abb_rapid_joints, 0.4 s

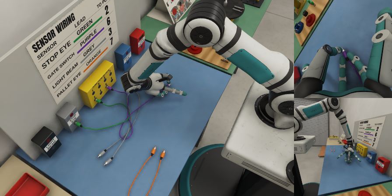R joints -13 52 99 139 -69 155, 506 -55 25, -29 -70 -65, 25 60 -76, 19, tips 0 -16 147, 108 -35 133, 14 13 148, -12 14 148, -108 -35 133. Torso joints 688. Base. Camera 207 618 958, 30 -49 -82, -86 -51 -1
MoveAbsJ [-13.0,51.5,99.3,138.7,-69.2,155.0], vmax, fine, tool0;
g_MoveTo 19.4;
Set_thumb [0.0,-16.0,146.5];
Set_index [108.0,-35.1,133.5];
Set_middle [13.5,13.2,147.8];
Set_ring [-12.3,13.6,147.8];
Set_little [-108.5,-35.3,133.2];
Set_torso [687.5];
Set_base [0.0,0.0,0.0];

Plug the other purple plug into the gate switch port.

MoveAbsJ [-12.9,51.5,99.3,138.7,-69.2,154.9], vmax, fine, tool0;
g_MoveTo 16.5;
Set_thumb [0.0,-16.3,146.7];
Set_index [112.6,-37.0,129.3];
Set_middle [5.5,16.2,147.0];
Set_ring [-4.7,13.8,145.9];
Set_little [-110.7,-36.3,131.0];
Set_base [-0.1,0.0,0.0];
